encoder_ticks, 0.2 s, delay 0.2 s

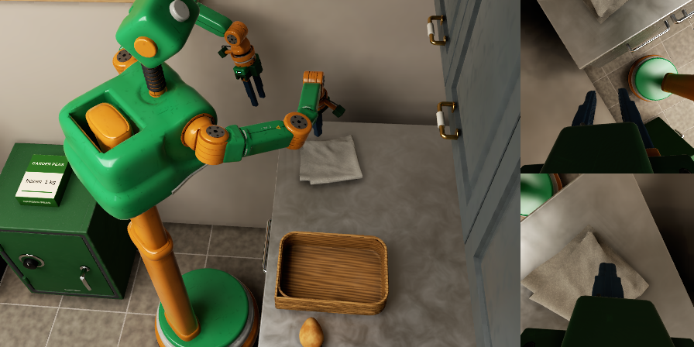R joints 71 19 -77 60 68 -82 -56, 470 -115 65, 11 1 -99, 99 11 11, 0. L joints 102 33 -112 100 100 -59 -7, 387 63 131, 7 -24 -97, -94 -33 1, 30. Torso joints 918. Camera -345 -962 1394, 35 50 -79, 78 -63 -6
2860,2261,1168,2736,2820,1121,1412,0,3211,2419,772,3188,3185,1379,1969,30,918

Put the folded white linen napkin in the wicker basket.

2860,2226,1175,2724,2855,1059,1430,0,3211,2419,772,3188,3184,1379,1969,30,918
